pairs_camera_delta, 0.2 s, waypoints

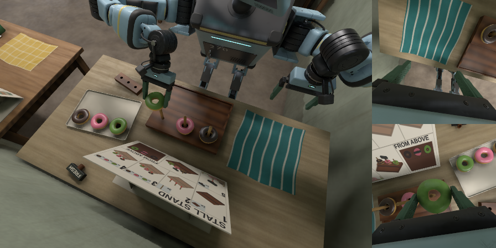R -118 -92 639, -22 78 59, -91 -39 17, 80. L 361 -81 573, 0 42 91, -94 -31 14, 110. Base. Camera 1509, 0 -42 -91

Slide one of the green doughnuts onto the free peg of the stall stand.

R: position x=+12 y=+10 z=+9 rotation rx=-0.2 ry=-0.6 rz=-1.5 grip=-1 | L: position x=+0 y=+0 z=+1
